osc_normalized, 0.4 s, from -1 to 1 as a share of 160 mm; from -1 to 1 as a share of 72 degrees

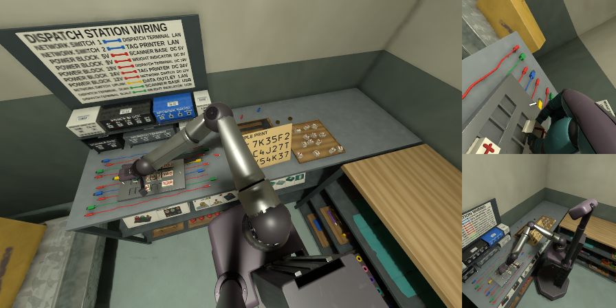R 485 484 62, 37 11 -92, 10 98 15, 8, tips 15 31 124, 15 62 125, 6 45 63, -10 43 56, -22 42 50. Base. Camera 11 133 772, 53 -18 -83, -32 -95 0

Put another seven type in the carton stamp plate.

[0.001, -0.011, -0.001, 0.000, 0.000, 0.000, 1.00, 0.000, 0.000, 0.000, 0.000, 0.000, 0.000, 0.000, 0.000, 0.000, 0.000, 0.000, 0.000, 0.000, 0.000, 0.000, 0.000, 0.000, 0.000]
